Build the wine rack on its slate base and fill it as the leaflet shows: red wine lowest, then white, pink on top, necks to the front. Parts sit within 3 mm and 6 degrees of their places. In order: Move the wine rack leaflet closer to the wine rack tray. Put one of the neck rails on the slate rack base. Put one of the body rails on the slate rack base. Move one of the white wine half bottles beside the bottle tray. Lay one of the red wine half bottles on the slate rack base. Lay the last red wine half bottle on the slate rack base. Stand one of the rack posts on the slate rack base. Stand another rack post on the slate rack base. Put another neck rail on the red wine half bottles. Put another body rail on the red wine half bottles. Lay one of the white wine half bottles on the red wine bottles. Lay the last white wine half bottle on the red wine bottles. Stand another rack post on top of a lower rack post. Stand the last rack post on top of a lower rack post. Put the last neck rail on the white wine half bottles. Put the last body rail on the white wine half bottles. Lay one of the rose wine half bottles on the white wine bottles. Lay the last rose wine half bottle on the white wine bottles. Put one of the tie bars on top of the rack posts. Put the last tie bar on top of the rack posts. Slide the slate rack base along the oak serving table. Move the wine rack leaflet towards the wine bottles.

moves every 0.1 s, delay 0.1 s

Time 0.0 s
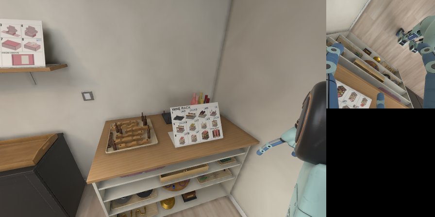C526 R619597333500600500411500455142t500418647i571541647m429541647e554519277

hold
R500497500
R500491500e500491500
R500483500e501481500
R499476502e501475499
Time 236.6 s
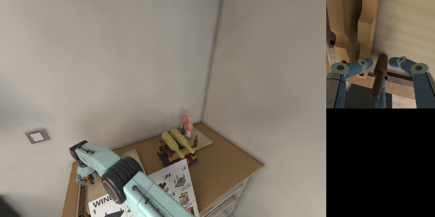C526 R391673365488599508515510402036t500475646i523513647m477513647e468592313

hold
Rt500503499i494497499m507496499
Rt500504498i491495497m510495497
Rt500506498i489494496m512494495
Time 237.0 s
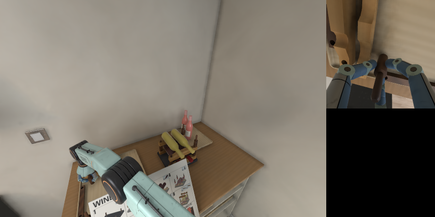C526 R391673365488599508515510402021t500483647i517509648m483509648e468592313

Rt500507497i486493494m514493493
Rt500508496i484493492m515493491
Rt500509496i482493491m516493492
hold
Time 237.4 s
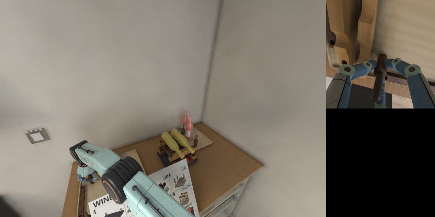C526 R391673365488599508515510402019t500483647i516508648m485508648e468592313

R500499500
R500494500
R501487500
R505478502
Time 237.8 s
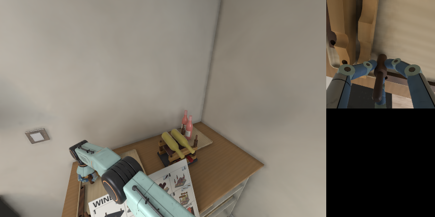C526 R391672365488599508515510402019t500483647i515508648m484508648e469592312

R511472506500501500500
R526469514499503500500
R540471522499504499500
R549474526499504499500
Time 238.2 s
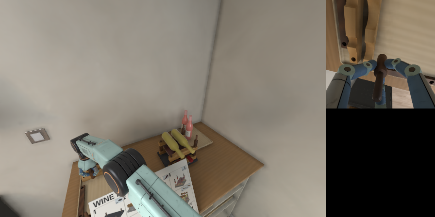C526 R396661369488599508513510401019t500483647i515508648m484508648e473581314

R553478528500504499500
R554481528500504499500
R555482529499504499500
R556481529499505498500
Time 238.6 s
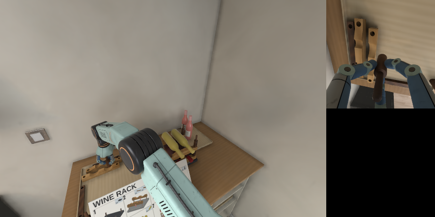C526 R415652379489599508508509401019t500483647i515508648m484508648e485564317

R555480528500505498500
R555481529500505499500
R555482529499505499500
R554482529499505499500
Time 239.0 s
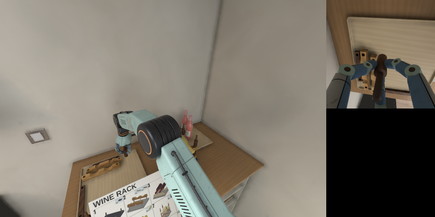C526 R443643393490599509500509400019t500483647i515508648m484508648e499555321

R554482529500505499500
R555482529500505498500
R553482528500506499500
R552483528500506499500
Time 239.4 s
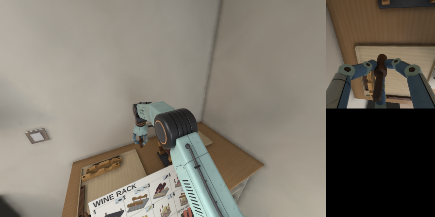C526 R463636404492599508493508401019t500483647i515508648m484508648e510552325

R549487525500506499500
R544493523500507499500
R537498519499507500500
R526507514499505500500
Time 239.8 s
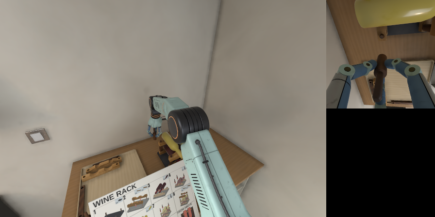C526 R488630417493599509483508402018t500483647i515508648m484508648e519552330

R515514508500503500500
R506515504
R502511501
hold
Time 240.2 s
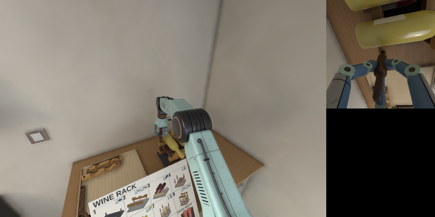C526 R495633421493599508478506403018t500483647i515508648m484508648e522555333

hold
hold
R500501500
R500503500499500502500
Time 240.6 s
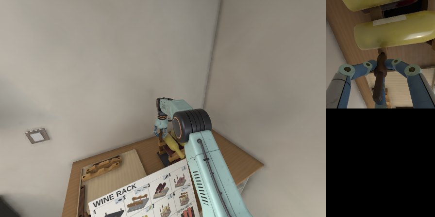C526 R496635421494599508478507403018t500483647i515508648m484508648e522556333

R500505500498500502500
R501506500
R500506500
R500505500
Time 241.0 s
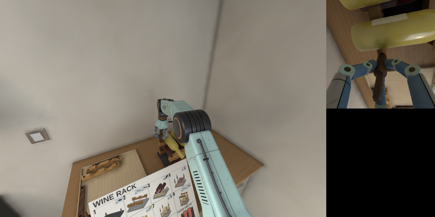C526 R496638421492599507478505403018t500483647i515508648m484508648e523557334

R500505500
R500506500
R500506500
R500504500
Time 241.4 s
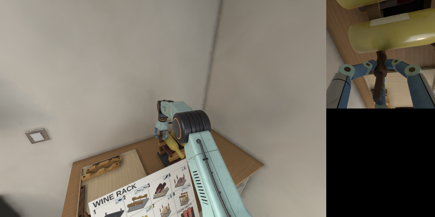C526 R496640421492599507477505403018t500483647i515508648m484508648e523557335

R500503500
hold
hold
Rt500501500i498499499m502499499
R500501500i499500500m501500500
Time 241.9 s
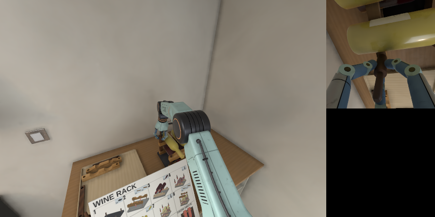C526 R496641421492599507477505403019t500483647i515508648m484508648e523558335

Rt500499500i500501500m500501500
R500500500t500498500i501501500m499501500
R500494500t500496499i503502499m497502499
R500485500t500488499i511506499m490506499
R500474500i511507499m490506499
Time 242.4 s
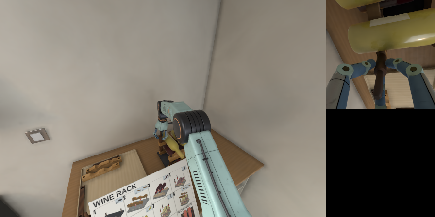C526 R496639421492599507478505403025t500480647i518510648m482510648e523558335

R499465499i507505499m493505499
R496455495500498500500m497502499
R491448490499497499500
R485453481499496498500
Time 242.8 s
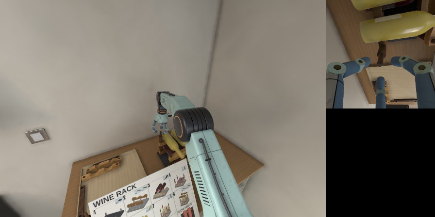C526 R495622419492599507479505402045t500470646i526515647m474515646e523554332

R478466473499494498500
R470483463498492498500
R464499456498491498500
R460511452498490498500m501500500
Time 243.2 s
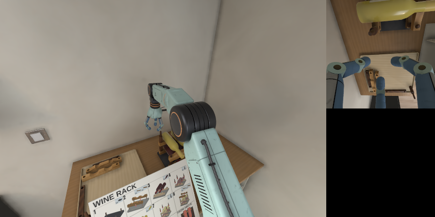C526 R486610409494600505487504401045t500470646i526515647m474515646e520545324

R460517450498490497500
R461520450498489497500
R461520450499488498500
R462519451498488499500
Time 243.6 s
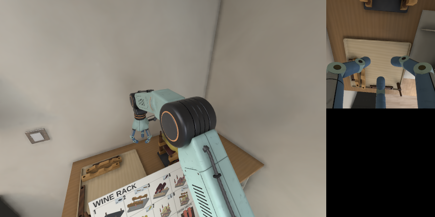C526 R467618385498600502505502400045t500470646i526515647m474515646e514538312

R461519451498488499500
R461520452499487499500
R461521451499487500500
R462520451499487500500
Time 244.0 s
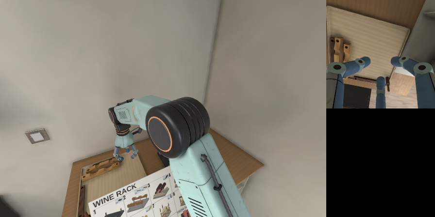C526 R452625366500600501521501402045t500470646i526515647m474515646e507535304

R463519452499487500500
R462520452499486500500
R463520453500486501500
R464520453500487501500
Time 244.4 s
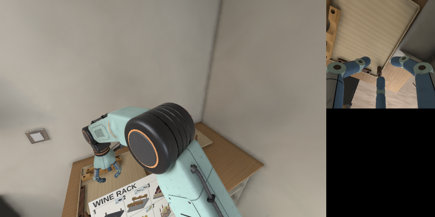C526 R434635342501600500543500410045t500470646i526515647m474515646e499536297

R466521454499488501500
R469523460499489501500
R473524468500491500500
R481523477500493500500
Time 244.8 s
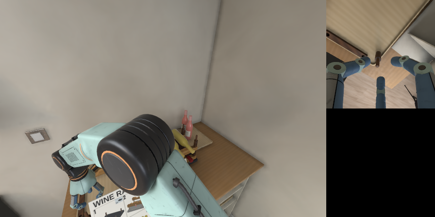C526 R420645323500600500558500419045t500470646i526515647m474515646e490539291

R487521485499496501500
R494516493499498501500
R498511498
R500506500
